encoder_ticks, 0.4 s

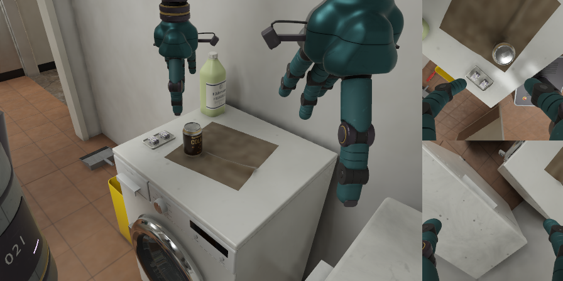R joints -21 46 4 79 -23 65 -54, 736 61 1208, 0 0 -100, 0 100 0, 202, tips 0 -119 232, 37 164 207, 0 116 235, -37 164 207. L joints 20 17 -18 122 -22 32 72, 442 529 1067, -1 1 -100, 1 -100 -1, 116, tips 0 79 232, 37 -164 207, 0 -65 235, -37 -164 207. Torso joints 237. Camera 541 -377 1506, 0 83 -56, 100 0 0
1809,2575,2092,2942,1782,2791,1429,202,0,-119,232,37,164,207,0,116,235,-37,164,207,2278,2240,1848,3432,1793,2410,2868,116,0,79,232,37,-164,207,0,-65,235,-37,-164,207,237

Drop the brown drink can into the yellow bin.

1809,2575,2092,2942,1782,2792,1429,202,0,-119,232,37,164,207,0,116,235,-37,164,207,2246,2297,1851,3423,1794,2370,2914,104,0,70,232,37,-163,207,0,-59,234,-37,-163,207,237
